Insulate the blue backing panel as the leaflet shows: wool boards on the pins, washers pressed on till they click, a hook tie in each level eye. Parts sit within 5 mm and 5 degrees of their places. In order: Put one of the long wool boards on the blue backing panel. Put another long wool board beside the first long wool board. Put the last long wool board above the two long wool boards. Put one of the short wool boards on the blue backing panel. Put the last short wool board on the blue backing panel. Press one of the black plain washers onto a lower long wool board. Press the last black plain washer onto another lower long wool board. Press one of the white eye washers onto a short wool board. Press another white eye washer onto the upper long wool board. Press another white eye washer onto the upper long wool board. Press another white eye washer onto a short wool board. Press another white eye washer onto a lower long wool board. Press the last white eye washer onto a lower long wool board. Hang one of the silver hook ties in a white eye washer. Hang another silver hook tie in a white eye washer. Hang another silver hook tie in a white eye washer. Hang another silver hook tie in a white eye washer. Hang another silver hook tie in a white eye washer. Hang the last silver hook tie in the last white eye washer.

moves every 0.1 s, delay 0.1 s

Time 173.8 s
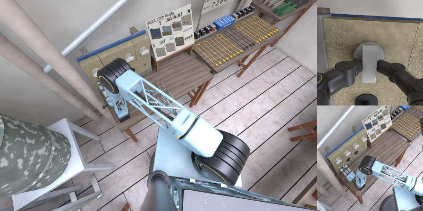C565 R398723393445497584502400498016t500478675i530594676m500517677r470595676e457611336

R496500507
R495499509
R493499511
hold
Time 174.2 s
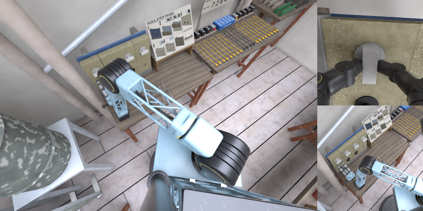C565 R397723394445497584501400498015t500479674i530594676m500517676r470595676e457611336

hold
R496499506501500500500t500513495m500478491
R499499502t500504499m500492498
R500499500t500499500m500499500
R501499499m500499500
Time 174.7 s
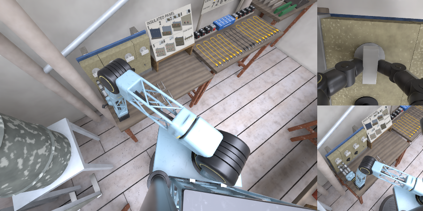C565 R397723394445497584501400497016t500479674i530594676m500518677r470595676e457612336

R502499498m500500499
R503499497t500500499m500501500
Rt500498500m500502500
Rt500497500m500503500
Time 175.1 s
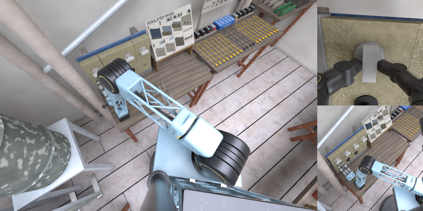C565 R398723393445497584501400497020t500477675i530594676m500520677r470595676e457611336

Rt500497500
hold
Ri500513494m500503500r500512494
R504500494t500498501i500520489m500503501r500519489
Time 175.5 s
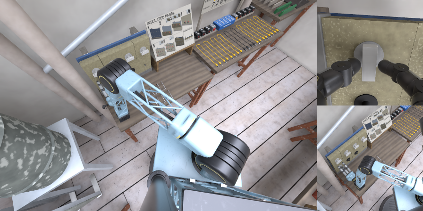C565 R398723393445497584501400497026t500473675i530594676m500523677r470595676e457611336

R510500485i500520489m500503501r500523486
R517500478497500499500t500498501i500516489r500516489
R521499477493500497500i500512491m500502501r500511491
R523498481489500494500i500506495r500505495
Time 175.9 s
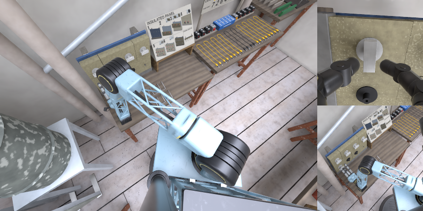C565 R403723387445500584500400500031t500472675i530618663m500526678r470619662e457610335

R524498485486500491500i500505496m500501500r500503497
R524498489484500490500i500504496r500506494
R525498492483501490500
R525498493483501490500i500503497
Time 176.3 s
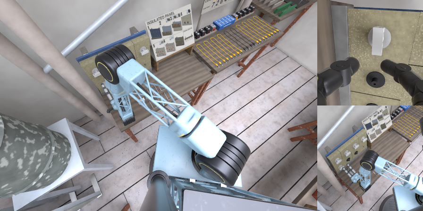C565 R412723381446522581489402519032t500471676i530622660m500527678r470618663e461596337

R526498495483501490500i500503497
R526498496482500490500
R526498497482500489500
R525498497482500489500i500503497
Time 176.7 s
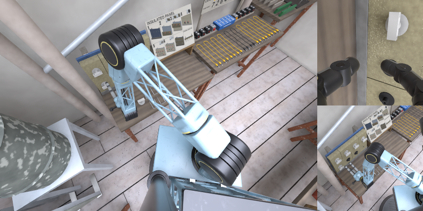C565 R423723378451547574476412541032t500471676i530621661m500527678r470619662e471579341

R525498498482501489500
R526499500482501489500
R526499500482501489500i500503497
R526499500482501490500
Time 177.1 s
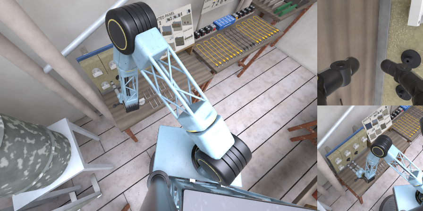C565 R433724377461570560465428560032t500471676i530619662m500527678r470619662e481564342

R525499501483501490500i500503497
R525500501483501489500i500506494
R525500501482501489500
R525501501482501489500
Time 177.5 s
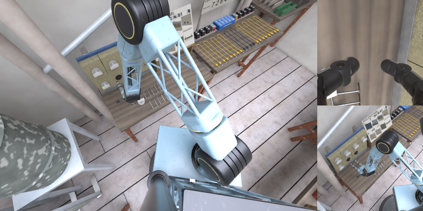C565 R443724377472586543457449575032t500471676i530618663m500527678r470619662e489553340

R525502502483501489500
R523503502483501489500
R523504501483501489500
R523506502484501489500i500503497
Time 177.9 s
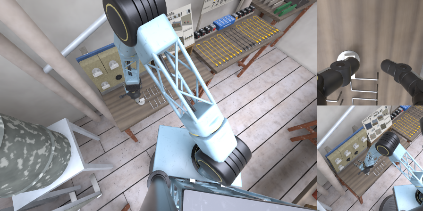C565 R454725376486597521452475584032t500471676i530619662m500527678r470619662e487548334

R522508502485501490500
R519511502488501492500i500506495
R515514502492500494500
R510513501496500497500
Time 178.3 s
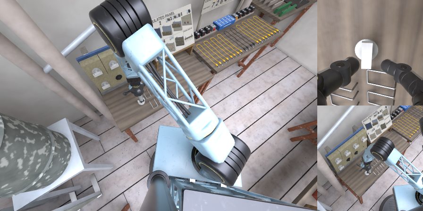C565 R463729376498600502451497587032t500471676i530619662m500527678r470619662e479553330

hold
hold
hold
R500500500
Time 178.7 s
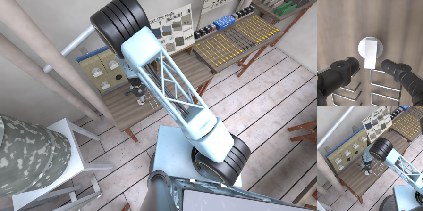C565 R464732376500600500451500587032t500471676i530624657m500527678r470619662e477556332

R500502500
R501512500
R500522500t500501500m500499500
R500528500t500502500m500496499
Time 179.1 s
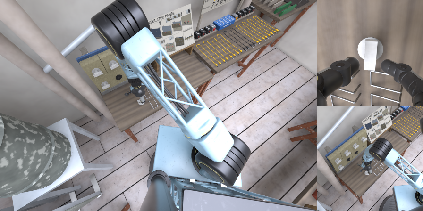C565 R464735377500600500451500587032t500471676i530624657m500527678r470619662e477558333

R500525499t500509498i500497502m500486496r500503497
R501515500t500500501i500500499m500499500r500506495
R500505500501500500500t500507498i500499501m500491497r500504497
Rt500497501i500503498m500506502r500505496
